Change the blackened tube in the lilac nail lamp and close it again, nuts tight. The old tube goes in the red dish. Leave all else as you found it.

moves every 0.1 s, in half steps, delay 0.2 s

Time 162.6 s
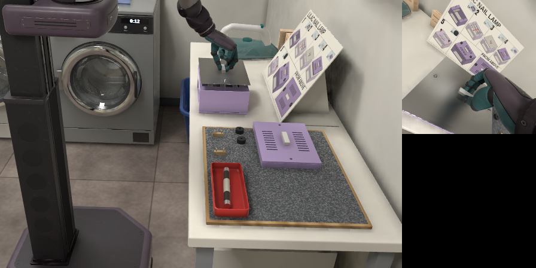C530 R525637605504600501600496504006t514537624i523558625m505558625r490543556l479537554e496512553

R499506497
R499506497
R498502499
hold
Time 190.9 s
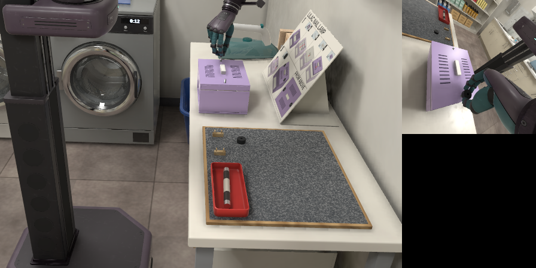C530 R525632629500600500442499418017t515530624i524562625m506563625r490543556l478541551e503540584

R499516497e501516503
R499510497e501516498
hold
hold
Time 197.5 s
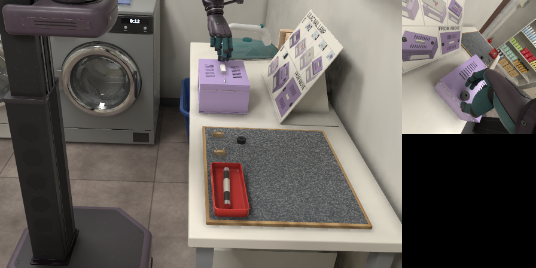C530 R526635629500600500542500409039t515520624i524574625m506574625r490541564l478540558e498524589

R494498499500346500500r500500501
R492498498500346500500e493452415
R490498497502346501500e497468399
R490498497502346501500e502486386
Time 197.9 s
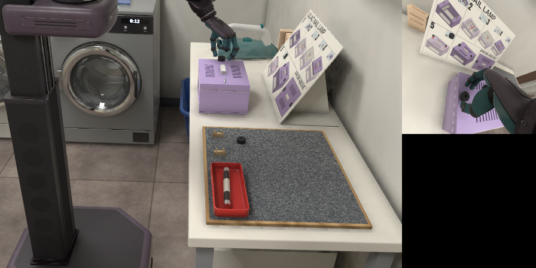C530 R526635629500600500596500473039t515520624i524574625m506574625r490540565l478540559e496513580

R491498495502346501500e506504383
R492498494500346500500e509522385
R495498493500346500500
R498498492502346501500
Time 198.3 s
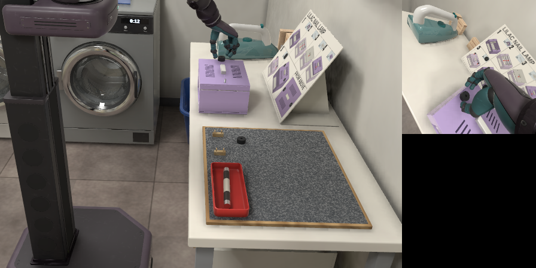C530 R525634630500600500583500556039t515520624i524574625m506574625r490541566l478540560e496509564

R500498491502346501500
R501498489502348501500
R501498489501348503500
R500498491499348502500
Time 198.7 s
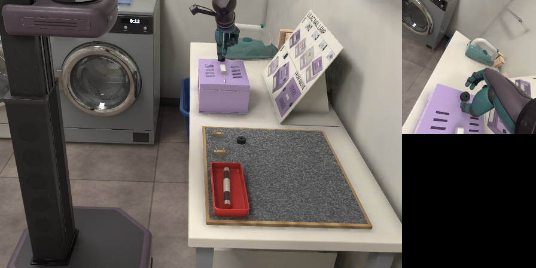C530 R525634630501600500510500600039t515520624i524574625m506574625r490541566l478540560e498516552

R501498494499348502500
R500498496499348502500
R499498497498348504500
R498496499498346504500
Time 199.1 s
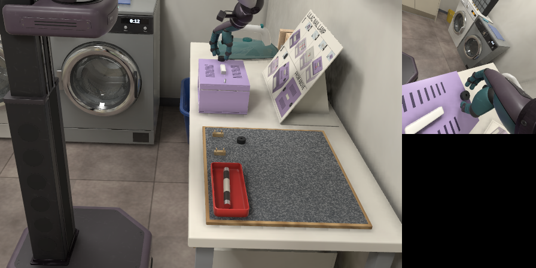C530 R525635629501600500431501572039t515520624i524574625m506574625r490541566l478540560e503529557

R498496499496346503500
R498498499497350501500
R497502501497362501500
R497506501497376501500
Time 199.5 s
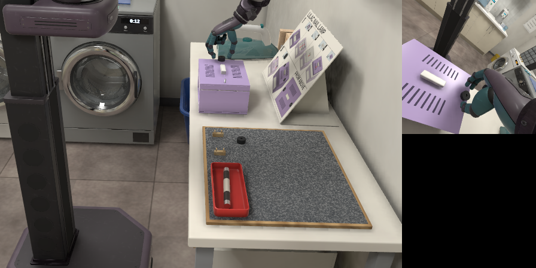C530 R525635629501600501400501493039t515520624i524574625m506574625r490541566l478540560e504537576

R497510501497404501500e495522531
R497510501497430501500e508552489
R500506500500460500500e514556474
hold
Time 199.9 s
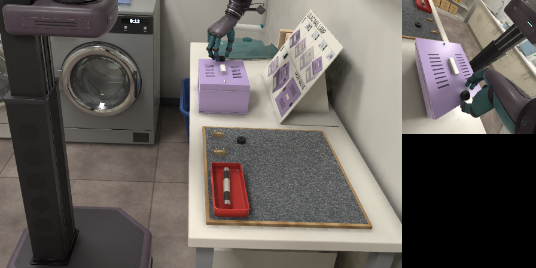C530 R525636629500600500429500429039t515520624i524574625m506574625r490541566l478540560e501537588

hold
hold
hold
hold
